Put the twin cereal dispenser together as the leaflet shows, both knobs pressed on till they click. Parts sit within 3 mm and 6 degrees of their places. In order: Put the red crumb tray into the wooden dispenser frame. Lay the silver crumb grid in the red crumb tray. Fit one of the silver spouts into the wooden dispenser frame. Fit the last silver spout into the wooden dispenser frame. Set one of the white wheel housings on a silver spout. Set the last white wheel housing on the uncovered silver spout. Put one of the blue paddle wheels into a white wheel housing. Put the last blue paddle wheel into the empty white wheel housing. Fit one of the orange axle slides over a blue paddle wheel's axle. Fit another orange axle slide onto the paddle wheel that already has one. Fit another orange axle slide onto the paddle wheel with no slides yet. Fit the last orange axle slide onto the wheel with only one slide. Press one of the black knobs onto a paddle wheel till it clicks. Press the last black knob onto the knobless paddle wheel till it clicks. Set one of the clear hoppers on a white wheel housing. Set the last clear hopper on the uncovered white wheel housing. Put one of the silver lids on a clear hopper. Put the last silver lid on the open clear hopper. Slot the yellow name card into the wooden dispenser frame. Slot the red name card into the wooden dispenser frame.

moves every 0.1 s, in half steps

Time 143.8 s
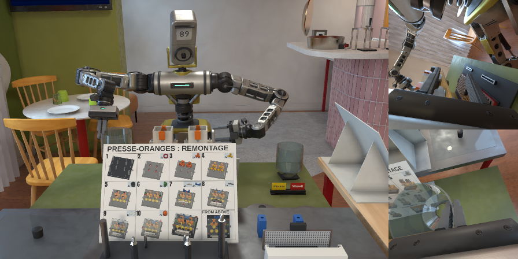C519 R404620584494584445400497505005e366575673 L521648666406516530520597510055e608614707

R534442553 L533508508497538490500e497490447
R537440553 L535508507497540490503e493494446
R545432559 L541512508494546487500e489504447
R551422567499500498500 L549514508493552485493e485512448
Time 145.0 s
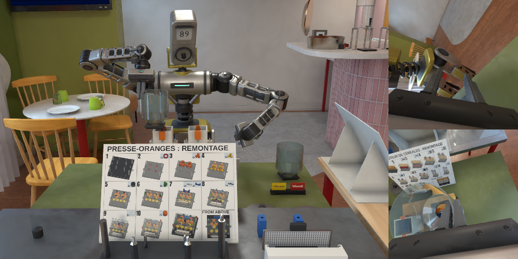C519 R439593628497584446400499504005e373555678 L551654668488547587529586458046e600607675

R542512543502500496500 L547492476483554496495e480426449
R522508523e512488498 L548490470483556496500e479432457
L546486464482556497500e480442467
Re500494503 L544486463480558498500e485450479
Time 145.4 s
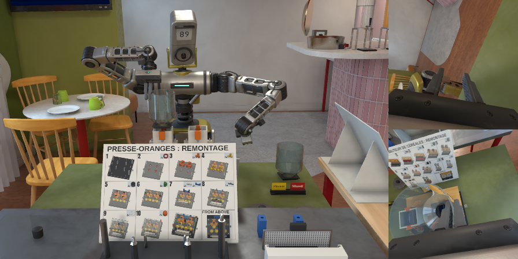C519 R445594634498585447400500504005e376552677 L561652662523557579510579440041e596593666

L543488461480558501495e492458491
L543486461483556504500e497466500
L542486459484556506500e506468510
L543488461482558507500e512466521
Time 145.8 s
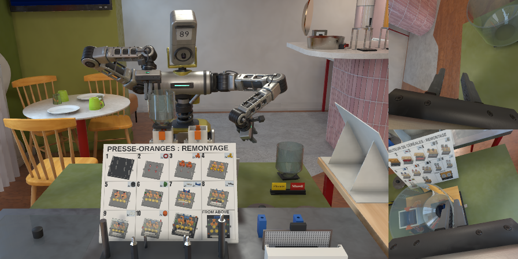C519 R445595634498585447400500504005e375552677 L571649653550567555480570432036e595585666

L543488461482558510495e519470531
L543490461483556511500
L543492461486556512500
L544494463488556513500
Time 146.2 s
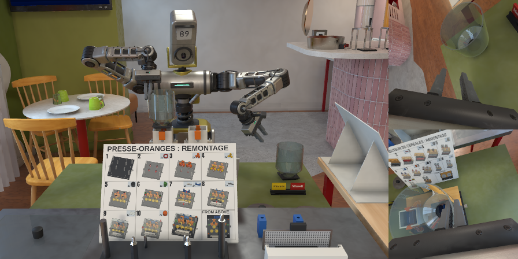C519 R445594634498585447400500504005e375552677 L580647645560577522447559439031e601582674

L546494464487556516500
L544494465489556517500
L541496465490558516500
L541496465493558516500
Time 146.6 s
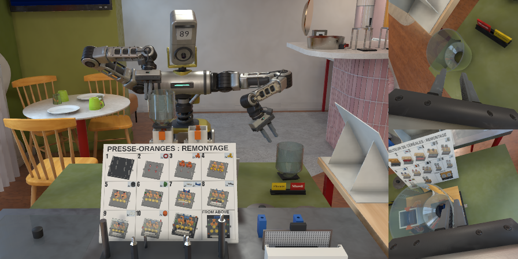C519 R445594634498585447400500504005e375552677 L589646637553584491420546463031e609587693

L543496467494558518500
L541496468497556518500
L538494471498556520500
L536492472500558518500
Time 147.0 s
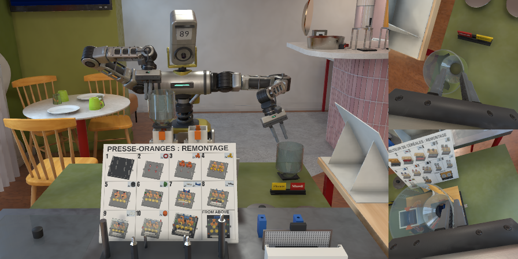C519 R445594634498585447400500504005e375552677 L598645630532590471406533498031e611595711

L538492473503558519500
L536494475506558519500
L536494475506558519500
L536494477507558518500
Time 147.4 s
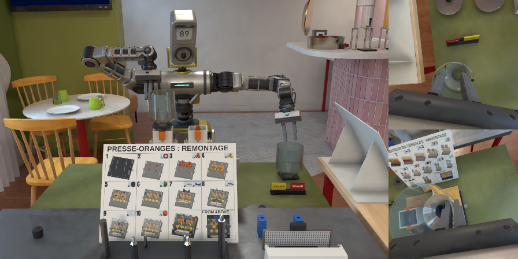C519 R445594634498585447400500504005e375552677 L605644625505594466410519539031e611597715

L536500480509558516500
L531512484510556515500
L527522488512554514500
L521526490509548511500
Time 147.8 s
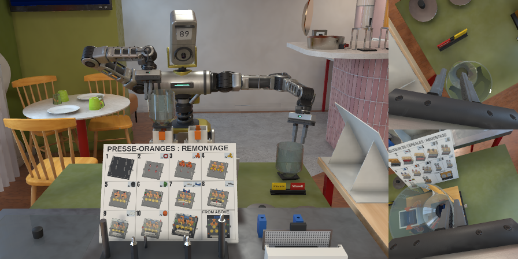C519 R445594634498585447400500504005e375552677 L612645621481595476431505573031e611592706

L515524493506536508500
L507512496504518502500
hold
L500500500500500500500
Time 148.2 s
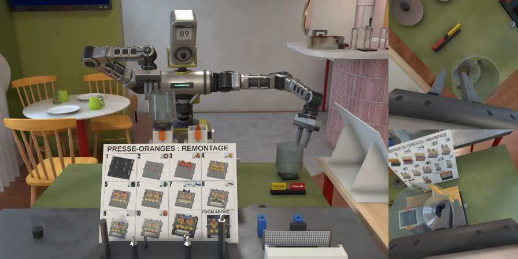C519 R445594634498585447400500504005e375552677 L614649620475595483444500583031e610590699

hold
hold
R501498502
R504500505496500501500
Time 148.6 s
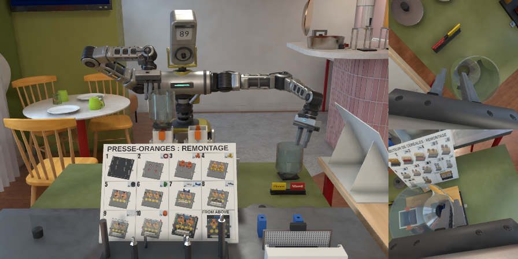C519 R445594634498585447400500504005e376552677 L614649620475595483444500583031e610590699

R506500508493500504500
R506500508493502504500
R505502506495502504500
R503508503
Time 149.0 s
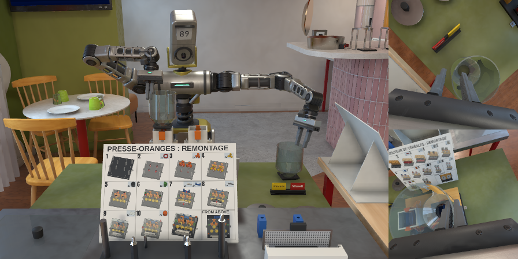C519 R446595635495582443400497505005e378550677 L614649620475595483444500583031e610590699

R501510502
R501506502499500498500
R503502503
R504500505
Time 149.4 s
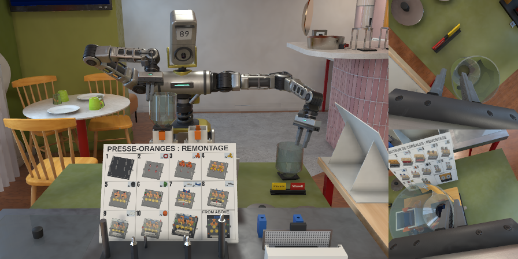C519 R446597636494582443400497505005e378550676 L614649620475595483444500583031e610590699

R504502505
R501504502502500496500
R497506497505500493500
R495508494506500492500
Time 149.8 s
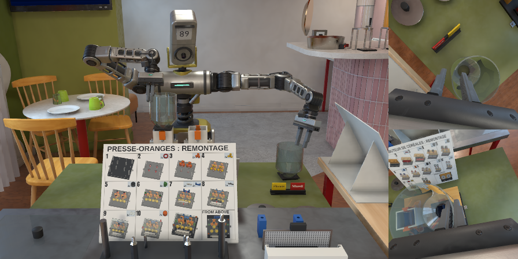C519 R446597636495582444400498505005e377550676 L614649620475595483444500583031e610590699

R496508495506500495500
R496508495505500496500
R497508497503500495500
R497508497
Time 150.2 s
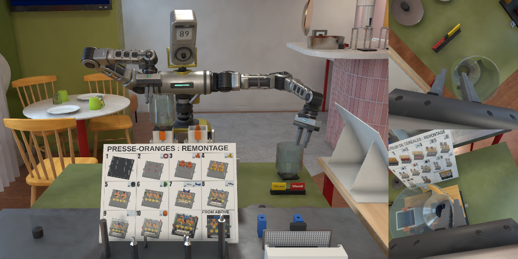C519 R445599635498585447400501505005e375553676 L614649620475595483444500583031e610590699

R500506497502498499500
hold
L500500500
hold
R502506499500500500517
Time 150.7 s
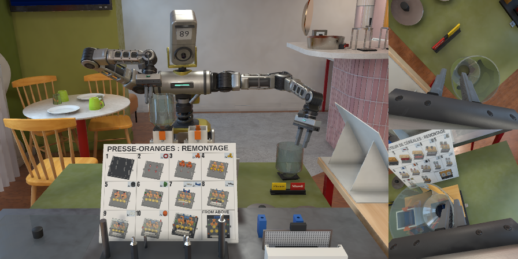C519 R445599634498585447400501505005e375553676 L614649620475595483444500583031e610590699

R502504499
R502490499 L500514500
R500462500 L501538504500498500500
R500446500 L500558506
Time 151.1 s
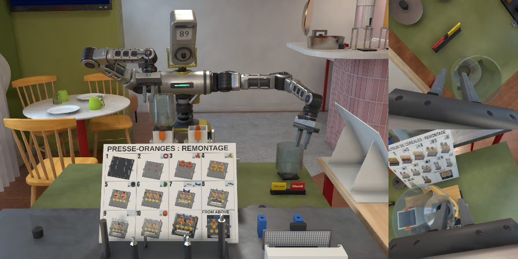C519 R445596634498585447400501505022e376552676 L614652620475595483444500583031e610590699

R500448500 L500562503
R499462498 L500546500
R500482500 L500522500
hold
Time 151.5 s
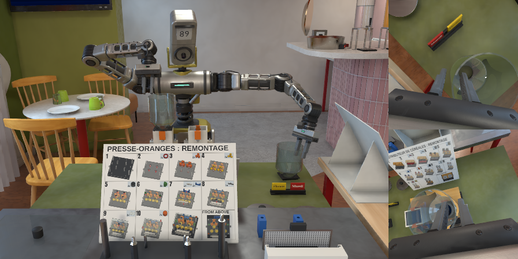C519 R445588634498585447400501505022e376550678 L614662621475595483443500582031e610591698

R500500500 L502498499500498500500
L502498499500498500469
hold
hold
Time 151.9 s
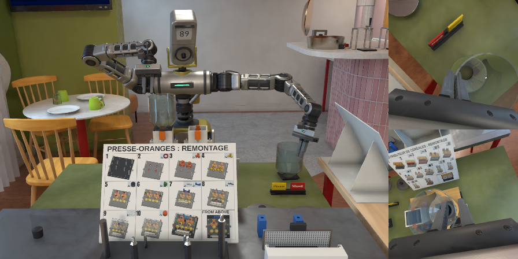C519 R445588634498585447400501505022e376550678 L614662621475595483443500582004e610591698

hold
hold
hold
R472502510508500504500 L498480501
R442508521517500504500 L493458501
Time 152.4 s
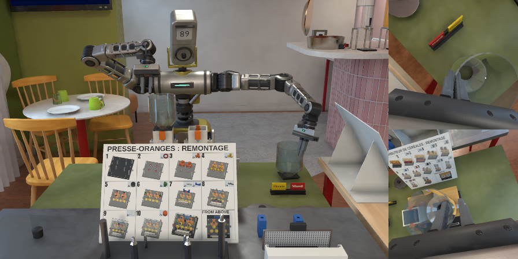C519 R442588636497587450400499505022e375551678 L614659621475595482443500582004e610591698

R420528520520500502500 L467432504500502500500
R413550508518498500500e441560542 L440414509501504502500
R411564497516498500500 L424406512501504502500
R412566488514498498500 L417406513501506502500
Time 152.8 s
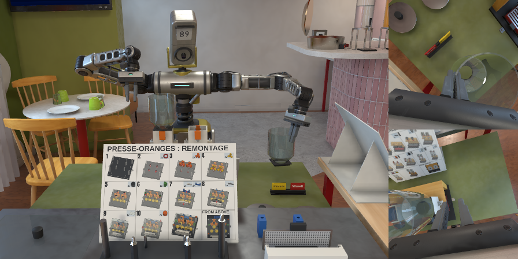C519 R423599637498592462400499503022e363563687 L601641623475595483445500583004e611592703

R412562483514498498500 L409410514501506502500
R412556480513500500500 L402412515501506502500
R426544484510500499500 L404412516
R444532487507500499500 L408410515501506502500
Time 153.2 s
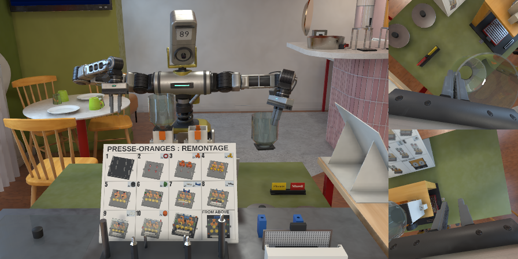C519 R407610633500595470400500502022e356577695 L582623626474595484448500585004e611590703

R469518492 L408410512501506502500
L405410512501506502500e490458464
L403408512501506502500e486448459
L404410513e482444457
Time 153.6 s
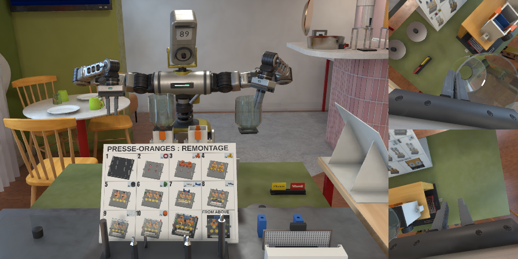C519 R404611632499596471400500503022e355579697 L562604628474595485451500587004e609582695

L418426512500504500500
L440444509498504501500
L468470506
hold
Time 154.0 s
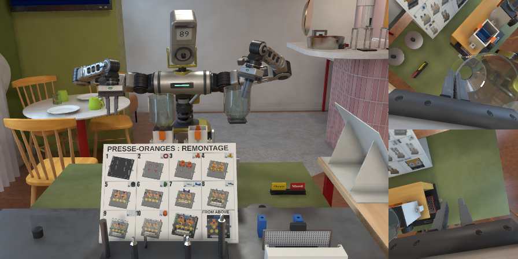C519 R404611632499596470400500503022e355579697 L551594630473595485453500588004e606574689

L500498500
hold
L500500500
R498508501e500504503 L500508500503500500500e499504498
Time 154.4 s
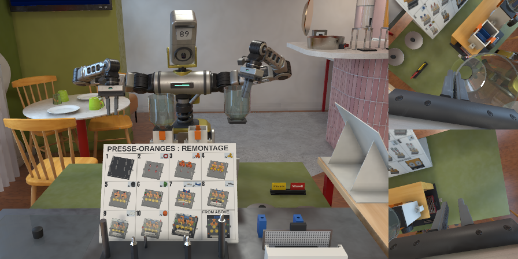C519 R404611632499596470400500503022e355579697 L551594630473595485453500588004e606574689

R498522501e500518503 L500520500e499518498
R500536500e500534503 L500534500e500532500
R500546500e500542500 L500546500e501544502
R500550500e498544501 L500550500e501546502
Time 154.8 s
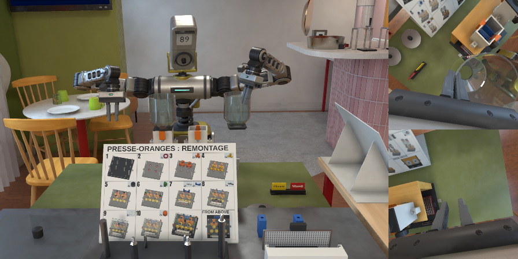C519 R404620633499596471400500503022e355585697 L551603630473595486453500588004e606580689

R500546500e500544500 L500544500e501542502
R500540500e500542500 L498538501e500540500
R500538500e500540500 L498536501e500540500
R500542500e500540500 L500540500e500542500
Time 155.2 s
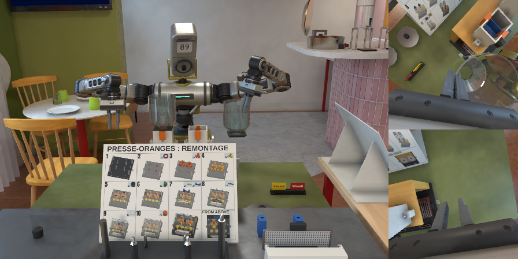C519 R404629633499596470400500503022e355594697 L551611630473595486453500588004e606589689

R500542500e500542500 L500542500e500542500
R500540500e500542500 L500540500e500542500
R500540500e500542500 L500538500e500542500
R500538500e502542499 L500536500e500540500
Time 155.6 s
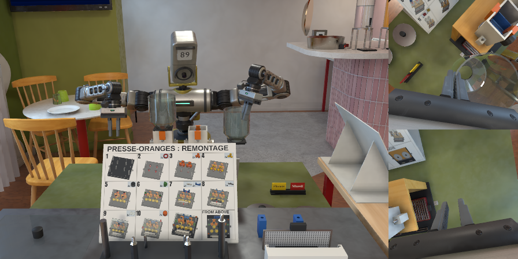C519 R404638633499596470400500503022e355603697 L551620630473595486453500588004e606598689

R500528500e502536499 L500528500e499536498
R500514500e502520499
hold
hold
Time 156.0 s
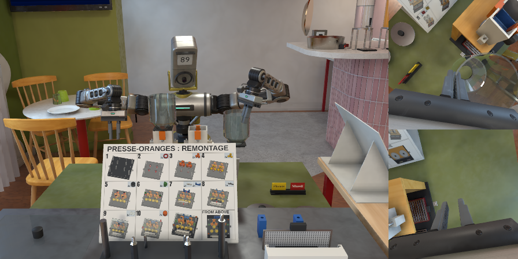C519 R404640632499596470400500503022e355607697 L551623630473595486453500588004e605603689

hold
hold
L492468496
L481432490504500499500
L465408483505500496500
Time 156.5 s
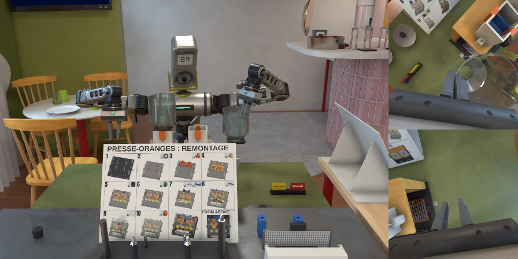C519 R404640632499596470400500503022e355607697 L550616629473596487453499588004e603599686

L451406476505500496500e446426451
L436412471503500497500e435424451
L423424468503500497500e426430450
L409440470e424442454
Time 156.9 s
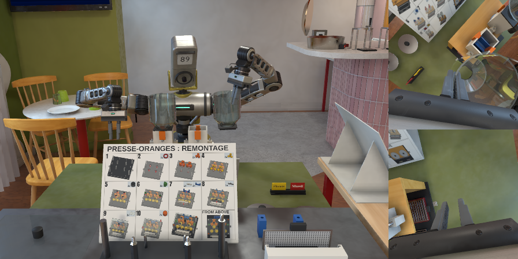C519 R404641632499596470400500503022e355607697 L537598623476597490453497588004e589583675

L400456475498500501500e427452460
L395480487495500504500e441468471
L397502498494500505500e458482478
L414518507494500505500e474492485
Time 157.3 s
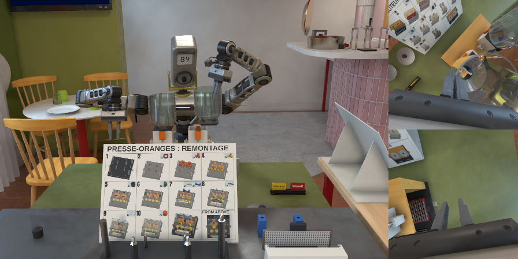C519 R404641632499596471400500503022e355607697 L515593620475596488453499588004e576575668

L438522510497500505500e488498492
L467516507498500504500
hold
hold
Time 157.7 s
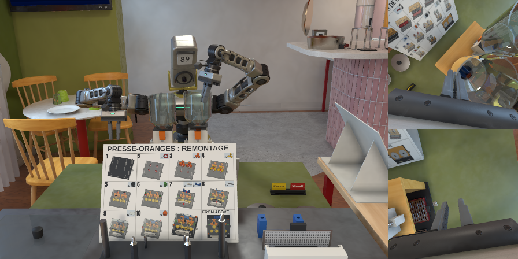C519 R404641632499596470400500503022e355607697 L506596621473595485453500588004e574575667

hold
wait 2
L497498503499502498500
L494498505495504494500
L492498506494504492500
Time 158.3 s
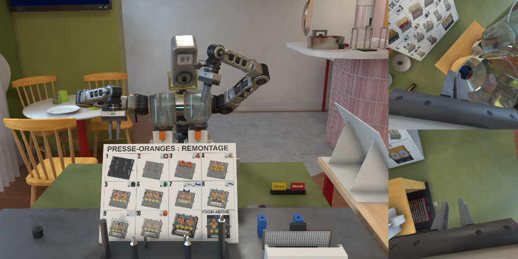C519 R404641632499596470400500503022e355607697 L506596622474595484454503589004e574574667

L495500504496502495500
L497506503
L498508501
L498504501500500500500
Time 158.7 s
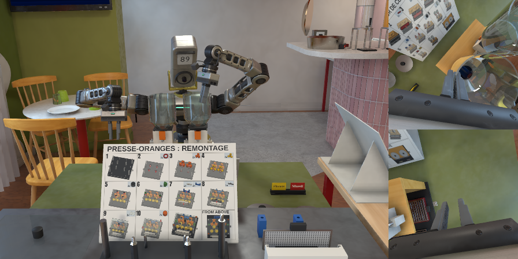C519 R404641632499596470400500503022e355607697 L505597622476595482455505589004e574574667

L498502504
L495502507
L497504503501500502500
L500506497504500505500
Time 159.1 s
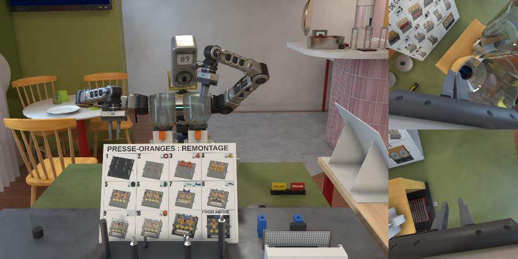C519 R404641632499596470400500503022e355607697 L505597623477596482455506589004e573574667

L503510495505500506500
L503510495505500506500
L502512493505500506500
L502514493
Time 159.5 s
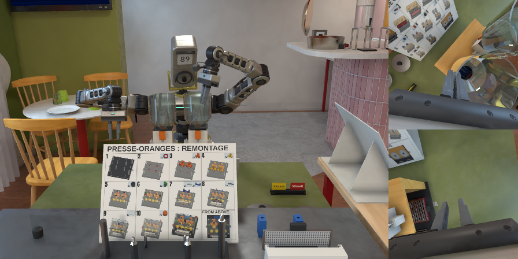C519 R404641633499596470400500503022e355607697 L505598622474596485454501589004e574575666

L503518495504502505500
L503518497
L500498500500500500500
L498498501
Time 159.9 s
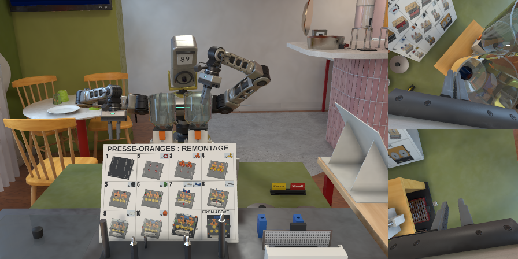C519 R404641633499596470400500503022e355607697 L506598621473595486455500589004e575576666

hold
hold
hold
hold
L498498501500500500500
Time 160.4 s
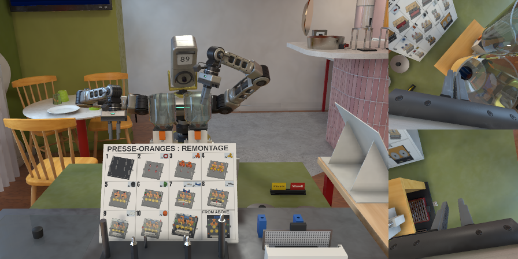C519 R404641632499596470400500503022e355607697 L505598621473595486455500589004e574576666

L498494504496500498500
L497490505495498497500
L497488505495498497500
L497490505496500498500
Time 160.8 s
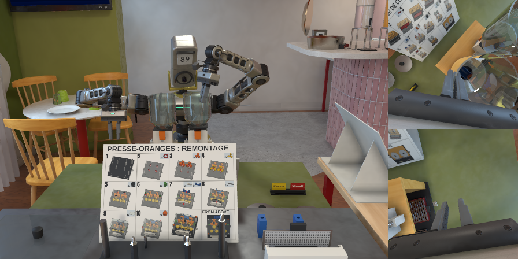C519 R404641632499596470400500503022e355607697 L505596622475595482454505589004e574575667

L498496504
L500504500
L500506500500500500500
L498504501
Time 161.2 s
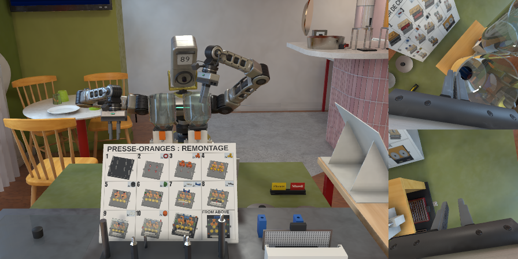C519 R404641632499596470400500503022e355607697 L505597622476595481454506589004e574575667

L497502505
L494502508
L495504504501500502500
L499504498504500505500
